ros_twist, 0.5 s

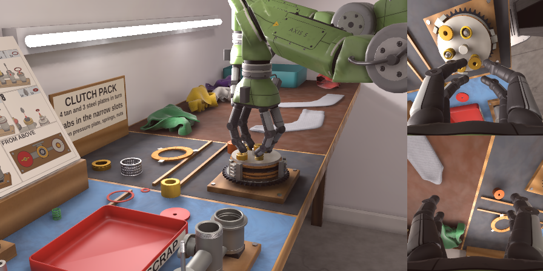R 455 -338 141, 1 0 -100, -12 99 0, 126, tips 18 -74 147, 18 74 147, -18 74 147, -18 -74 147. L 368 -13 104, 0 0 -100, -90 43 0, 28, tips 18 21 147, 18 -22 147, -18 -20 146, -18 20 146. Base. Camera 247 833 391, 25 -92 -29, -96 -26 -1

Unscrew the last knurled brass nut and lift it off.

right_twist: {linear: {x: 0.000, y: 0.000, z: 0.000}, angular: {x: 0.00, y: 0.00, z: 0.00}}
right_gripper: {position: 0.126}
right_thumb: {thumb_x: 0.000, thumb_y: 0.000, thumb_z: 0.000}
right_index: {index_x: 0.000, index_y: 0.000, index_z: 0.000}
right_middle: {middle_x: 0.000, middle_y: 0.000, middle_z: 0.000}
right_ring: {ring_x: 0.000, ring_y: 0.000, ring_z: 0.000}
left_twist: {linear: {x: 0.015, y: -0.014, z: 0.000}, angular: {x: 0.01, y: 0.00, z: -1.26}}
left_gripper: {position: 0.006}
left_thumb: {thumb_x: 0.000, thumb_y: -0.019, thumb_z: -0.002}
left_index: {index_x: 0.000, index_y: 0.024, index_z: -0.005}
left_middle: {middle_x: 0.000, middle_y: 0.022, middle_z: -0.005}
left_ring: {ring_x: 0.000, ring_y: -0.022, ring_z: -0.005}
cmd_vel: {linear: {x: 0.000, y: 0.000}, angular: {z: 0.000}}
